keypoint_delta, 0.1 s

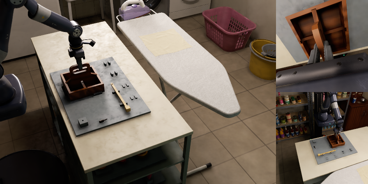R -332 1046 1475, 0 100 1, 41 0 -91, 13. Base. Camera 1198, -1 64 77, 100 2 0

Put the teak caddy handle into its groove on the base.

R500503499505499490495499514 B500500500
